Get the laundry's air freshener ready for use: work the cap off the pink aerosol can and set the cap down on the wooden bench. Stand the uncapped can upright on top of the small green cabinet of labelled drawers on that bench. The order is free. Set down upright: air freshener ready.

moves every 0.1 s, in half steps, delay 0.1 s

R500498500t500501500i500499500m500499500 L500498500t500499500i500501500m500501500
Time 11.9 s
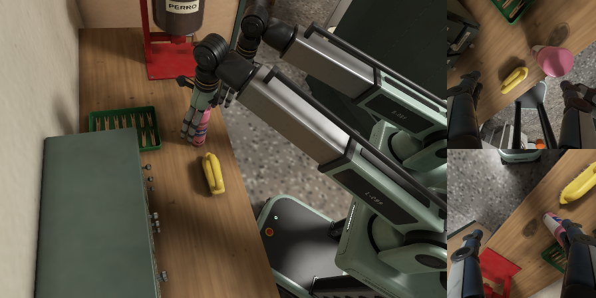C559 R538656402500600500451500413126t500425646i512574647m488574647e562600396 L511654364500600500549500587126t500575645i512426647m488426647e533598353

R502494498t500512500i500488500m500488500 L504498496504502502500t500488500i500512500m500512500
R502490496502502502500 L511496493508506505500i500512500m500512500
R503482492502504504500t500511499i500489499m500489499 L519496488515510510500t500489500i500511500m500511500
R501478490503508508500t500507499i500490499m500490499 L528496485521516514500t500493499i500511499m500511499
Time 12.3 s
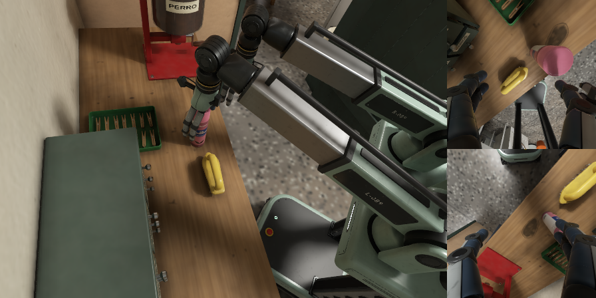C559 R538655402500600500451500413109t500436646i512562647m488562647e562600396 L512654364499600502550499586110t500564646i512437647m488437647e534598351

R497474486505510509500t500506500i500496500m500496500 L530502481526520519500t500494500i500504500m500504500
R494472481505510511500t500506500i500495500m500495500 L532506481532522523500t500494500i500504500m500504500
R488472479507512511500t500500501i500498500m500498500 L528514483534524525500t500500501
R482476476507512511500t500502501i500491500m500491500 L523520486534524525500t500498501i500509500m500509500
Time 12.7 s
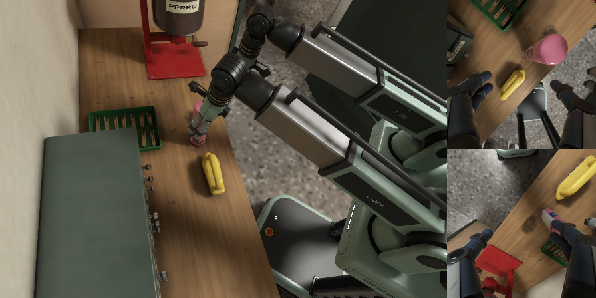C559 R538651400495600503446500416095t500444646i512556647m488556647e564597393 L516654361489598518560492580096t500557646i512444647m488444647e543600341

R479480472507512511500t500502500i500498500m500498500 L519528492534522527500t500498500i500503500m500503500
R475484469507512511500i500498500m500498500 L515534495534522527500t500496499
R471486467507514511500t500512500i500493501m500493501 L512540499535522530500t500492500i500505500m500505500
R469490463509514511500t500501499i500502500m500502500 L508542501535520530500t500484500i500512500m500512500
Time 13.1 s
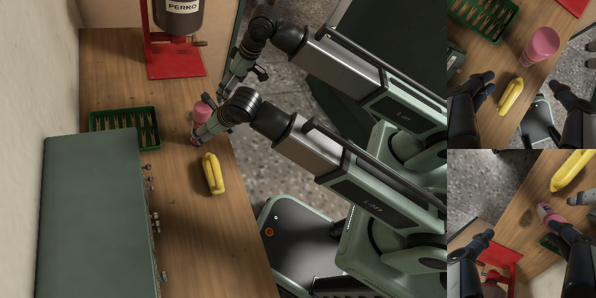C559 R534649395489599508441500420089t500445646i512551647m488551647e564594387 L519659361479590538571488569089t500554646i512448647m488448647e554607329

R465492463509514511500 L506546503533520529500t500501500i500498500m500498500
R464494460509514511500 L504550504533520531500
R462496460509514511500t500498500 L501552506533520531500i500492500m500492500
R462498458509514511500 L501554508533518531500
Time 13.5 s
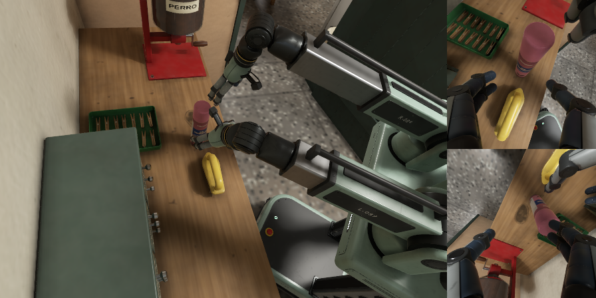C559 R528647389484598513434500425089t500447645i512553647m488553647e562594379 L520667362470577557581488558086t500552646i512449647m488449647e561620320

R462500458509514509500 L501554510533518531500
R462500456511514509500 L501554510533518531500
R466500461509514509500 L501548508531516531500
R469500463509512509500 L501542506528514527500
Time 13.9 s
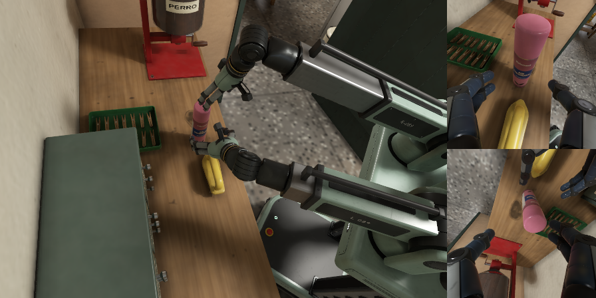C559 R522647382481596520428501430090t500446645i512553647m488553647e558595370 L520675364466559573588493547089t500554646i512447647m488447647e564635313

R477500472507510509500 L503532506524512522500
R482500476505506507500 L504524504518510518500
R489500487504504504500 L502514502513506513500
hold
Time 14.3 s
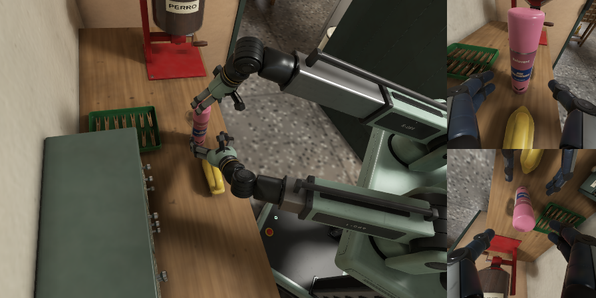C559 R518648378478594525425500434090t500446645i512553647m488553647e556596363 L520680365464544582591499540090t500554646i512447647m488447647e566647309

R498498498 L502502502
hold
hold
hold
hold
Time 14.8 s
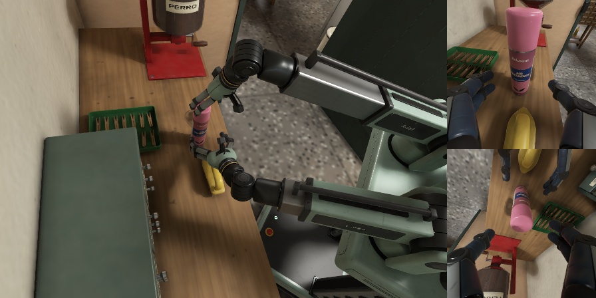C559 R517648377478594526424500435090t500446645i512553647m488553647e555596361 L520681365464542583592500540090t500554646i512447647m488447647e566649309

hold
R502498502
R502496502 L502496502
hold
hold
L500498500
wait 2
R495520506t500506500i500495500m500495500 L492510517t500494500i500504500m500504500
R489544511 L482522536
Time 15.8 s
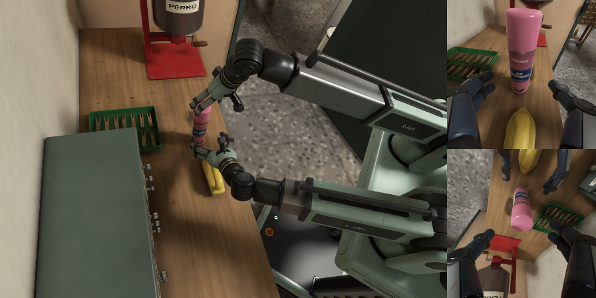C559 R517647377478594526424500435090t500446645i512553647m488553647e555596362 L520681365464542583592500540090t500554646i512447647m488447647e566649309

R484572521i500495500m500495500 L472534562i500504500m500504500
R480586524i500495500m500495500 L467540573i500504500m500504500
R482578522i500495500m500495500 L471536568498500498500i500504500m500504500
R486560517t500507500i500495500m500495500 L479528554t500494500i500504500m500504500
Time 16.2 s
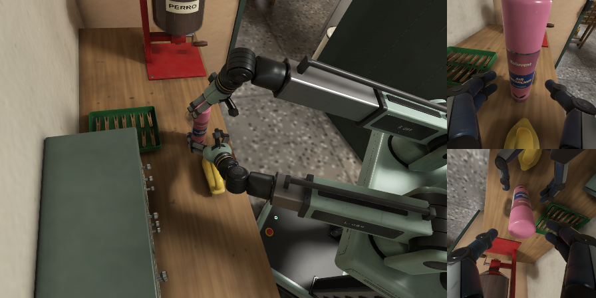C559 R515655379478594526424500435080t500452645i512548647m488548647e553604364 L517684371464542583592500540080t500549646i512451647m488451647e562653315

R491538511t500502500i500495500m500495500 L487516535t500493500i500505500m500505500
R495524508t500502500i500495500m500495500 L492508521500500500500t500498500i500505500m500505500
Rt500503500i500497500m500497500 L497504512t500499500i500505500m500505500
Ri500498500m500498500 Li500501500m500501500
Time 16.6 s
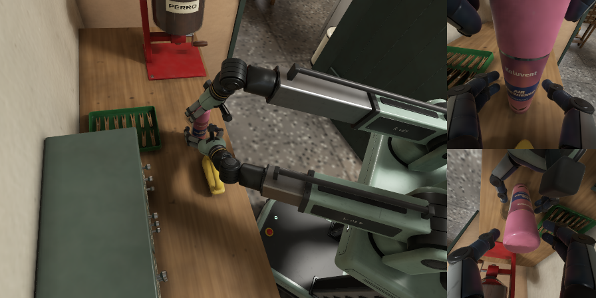C559 R513665382478594526424500435070t500455646i512542647m488542647e551611365 L513689380464543583592499540069t500543646i512457647m488457647e558656321

Rt500510499i500493499m500493499 Lt500493499i500504499m500504499
Rt500503500i500497500m500497500 Lt500496500i500505500m500505500
Rt500511499i500491499m500491499 Lt500495500i500505500m500505500
Rt500505500i500495500m500495500 Lt500495500i500505500m500505500
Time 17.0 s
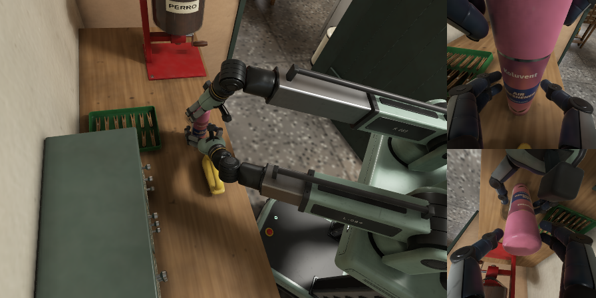C559 R513666382478594526424500435059t500461645i512538646m488538646e551611366 L513690381464543583592500540063t500541646i512460646m488460646e557657322

Rt500505500 Lt500495500i500505500m500505500
Rt500504500 Lt500495500i500505500m500505500
Rt500514497i500490499m500490499 Lt500499500i500501500m500501500
Rt500524493i500482496m500483496 Lt500489498i500508499m500508499
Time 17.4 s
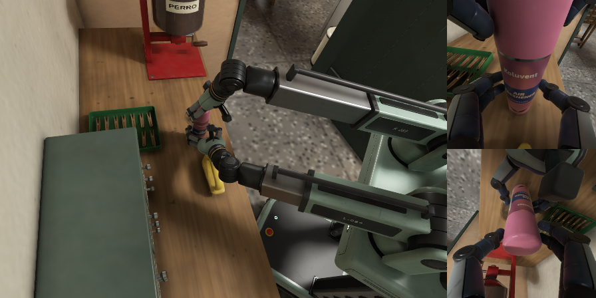C559 R513666382478594526424500435050t500466645i512534646m488533646e551611366 L513690381464543583592499540053t500536646i512465647m488465647e557657322

Rt500527491i500480495m500480495 Lt500479495i500515497m500515497
Rt500527492i500479495m500479495 Lt500473491i500521495m500521495
R500496500i500478495
R500492500 Lt500473491i500522494m500523494
R500484500 L500498500
R502472502 Lt500474492
R502450502
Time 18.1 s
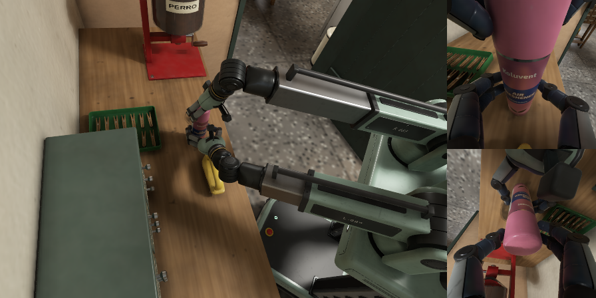C559 R513665382478594526424500435048t500467645i512533646m488532646e551611366 L513689381464543583592499540050t500533645i512466646m488466646e557656322

R502428502
R502424500
R502430500
R500450500
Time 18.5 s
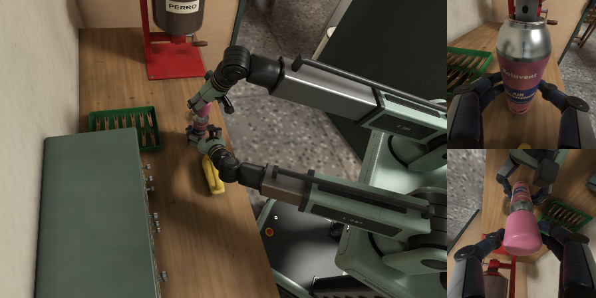C559 R513655382477594526424500434048t500467645i512533646m488532646e551603366 L513690381464543583592500540050t500533645i512466646m488466646e557657322

hold
hold
hold
R502498500
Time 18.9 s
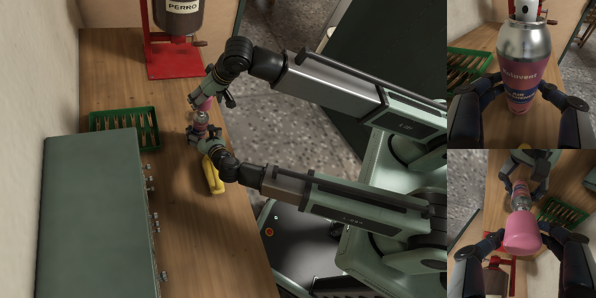C559 R513651382478594526424500435048t500467645i512533646m488532646e551598366 L513690381464543583592500540050t500533645i512466646m488466646e557657322

hold
R501496510
R501496530
R500494558500496500500
R502496587500490500500
R502510607500486500500 L500486500
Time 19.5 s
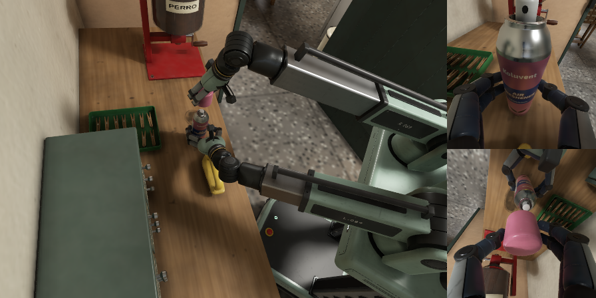C559 R513650388477594526425500434048t500467645i512533646m488532646e551598369 L513690381464543583592500540050t500533645i512466646m488466646e557657322

R503532617500482500500 L496466496
R503562611500480500500 L491438491
R503588599500480500500 L486410483500496500500
R502608579500480500500 L478390474500492500500
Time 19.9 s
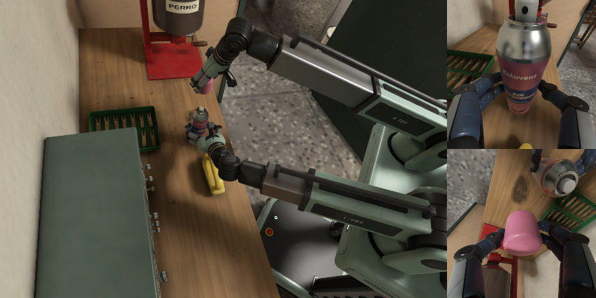C559 R513655404476594523431500428048t500467645i512533646m488532646e552602385 L512686380465543583592499540050t500533645i512466646m488466646e557653321

R502622560502480502500 L473374467500490500500
R504630545502480502500 L466368461500488502500
R503634532500480502500 L460364454500488502500
R504630524500482500500 L456366452502488502500
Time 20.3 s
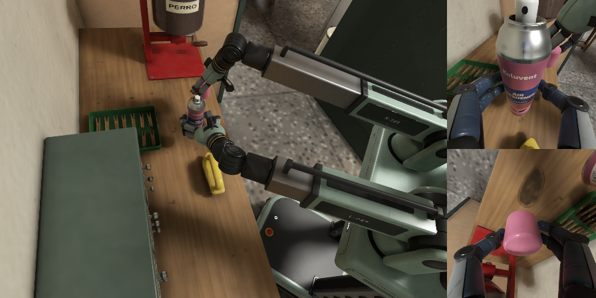C559 R513676415472594520441500419048t500467645i512533646m488532646e554618396 L507665375460543581590500545049t500533645i512466646m488466646e556638318

R502622516500482500500 L455368447502488500500
R503606510500484500500 L451372445502488500500
R501590506500488500500 L449374441500488500500
R502572502 L444376438500488500500
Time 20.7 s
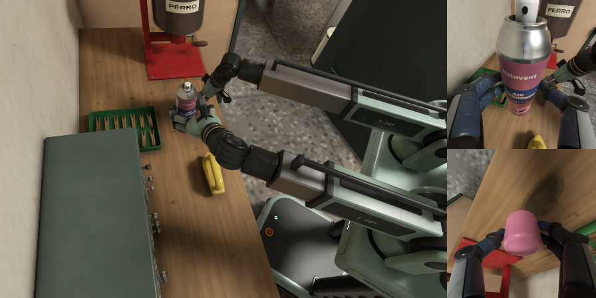C559 R513696418471594517449500414048t500467645i512533646m488532646e555635400 L499644366455543578586500550049t500533645i512466646m488466646e552622313

R502556500 L442380434500488500500
R502540500 L436386430500488502500
R502528500 L435390425502488502500
R502516500t500513497i500489498m500489498 L429398421500488502500
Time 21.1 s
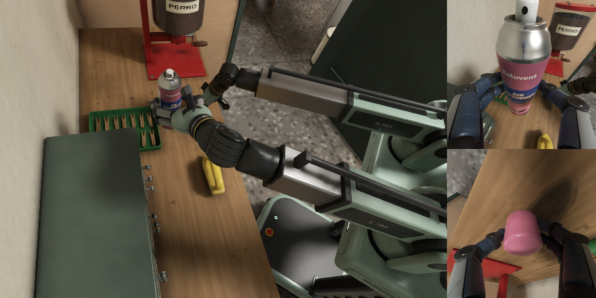C559 R513705418470594517451500413048t500467645i512533646m488532646e555644401 L491627357450543575583500555049t500533645i512466646m488466646e546606306

Rt500499500i500499500m500499500 L426406414500488500500
Rt500498500i500502500m500502500 L420420410500488500500
Rt500497500i500504500m500504500 L415434405502488500500
Rt500491500i500511500m500511500 L409454401502488500500
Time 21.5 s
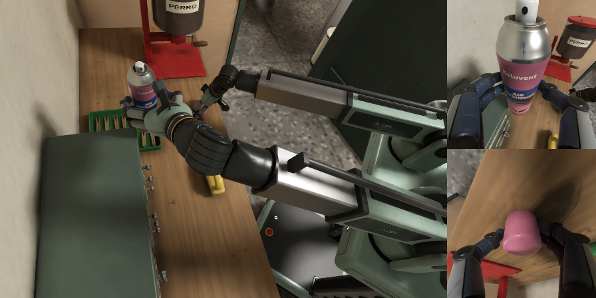C559 R513707418470594517451500413053t500464645i512535646m488534646e555646401 L477611341445543571579500561049t500533645i512466646m488466646e536593297

Rt500487500i500513500m500513500 L408476397500488500500
R502488500 L411502401500488502500
R504470498t500488500i500510500m500511500 L422524410500488502500
R508440497m500508500 L437540428
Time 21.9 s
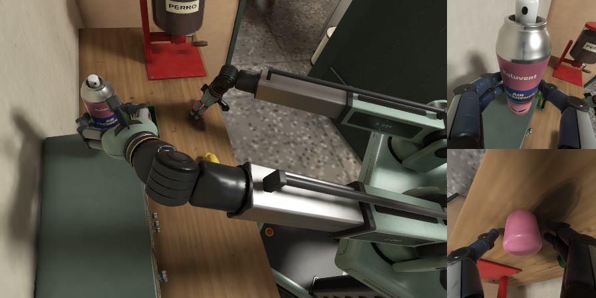C559 R513706418470594517451500413077t500452645i512547647m488546647e555646401 L462608325441543568575499566049t500533645i512466646m488466646e524589286

R515408493t500495500 L451548445
R519388492 L466550461
R519386490 L478544474500498500500
R517408492 L489534485
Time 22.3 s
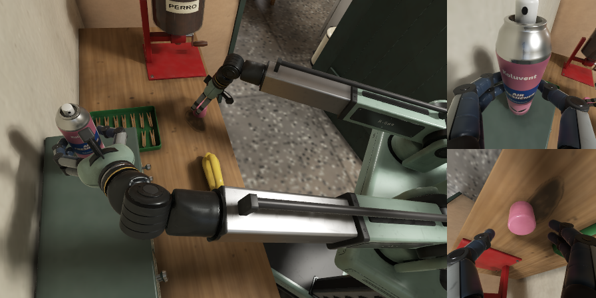C559 R515693417470594517451500413089t500446645i512552647m488553647e557636400 L454616316439542566573500568049t500533645i512466646m488466646e516595278

R511444495 L497522492
L500514496
R502490500
hold
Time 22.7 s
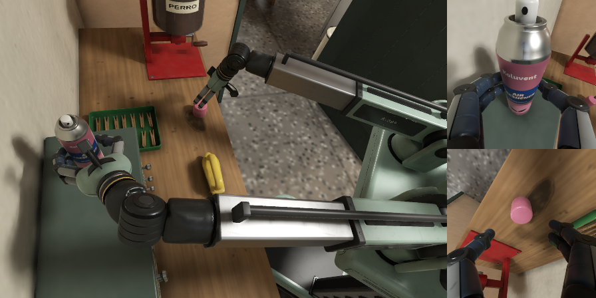C559 R516684416470594517451500413089t500446645i512552647m488553647e559626399 L453620314438542566573500568049t500533645i512466646m488466646e515599276

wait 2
Lt500480495i500517497m500517497
L500498502t500493499i500506499m500506499
Lt500501500i500499500m500499500
Lt500503500i500497500m500497500
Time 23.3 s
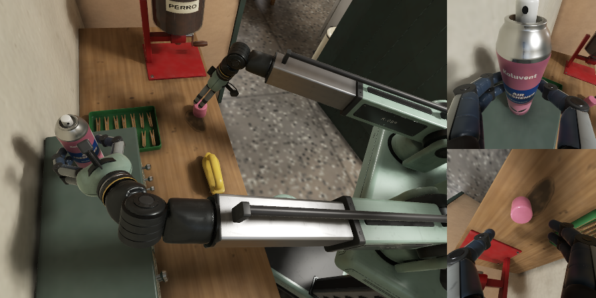C559 R516683416470594517451500413089t500446645i512552647m488553647e559626399 L453621314438542566573500569050t500534645i512466647m488466646e515600276

L502498500t500504500i500495500m500495500
L504496498i500498500m500498500
L513490489t500508500i500492500m500492500
L524480476t500516500i500485500m500485500
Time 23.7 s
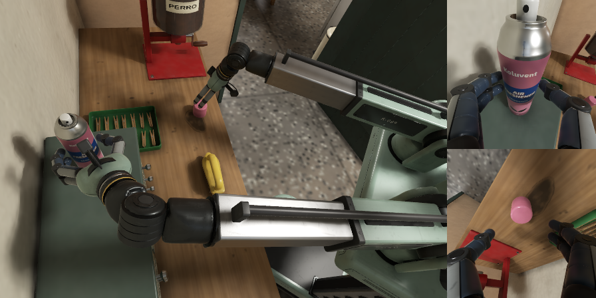C559 R516683416470594517451500413089t500446645i512552647m488553647e559626399 L452621314438543566573500569058t500538645i512462647m488462646e515600276

L542468456t500515500
L558458441
L563456434
L558458439
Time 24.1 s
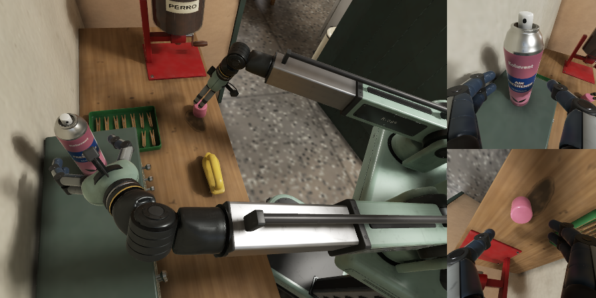C559 R516683416470594517451500413089t500446645i512552647m488553647e559626399 L458617309438542566573500569087t500553646i512448647m488448647e520597271

L540470458
hold
L509492493
hold
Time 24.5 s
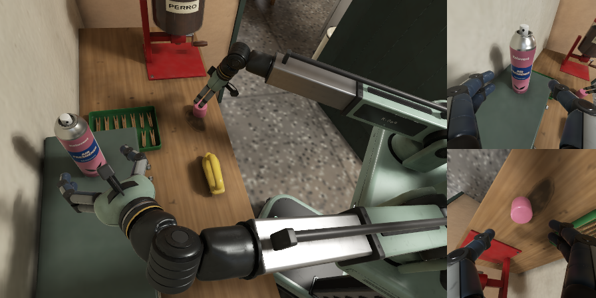C559 R517683416470594517450500413089t500446645i512552647m488553647e559626399 L465612301438542566573500569089t500554646i512447647m488447647e527592265

hold
hold
hold
hold
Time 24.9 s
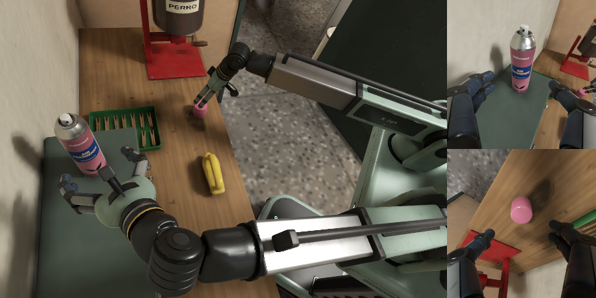C559 R516683416470594517451500413089t500446645i512552647m488553647e559626399 L466611300438542566573500569089t500554646i512447647m488447647e527592265

hold
L502498500
hold
hold
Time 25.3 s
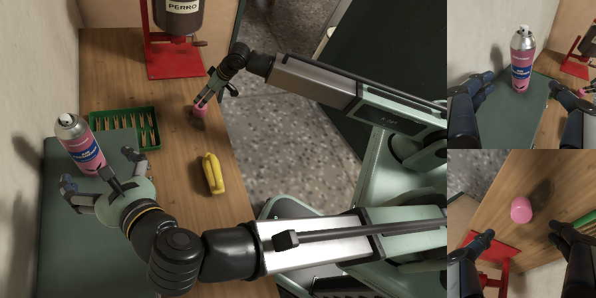C559 R516683416470594517451500413089t500446645i512552647m488553647e559626399 L466612300438542566573500569089t500554646i512447647m488447647e527592265

hold
hold
hold
hold
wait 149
done
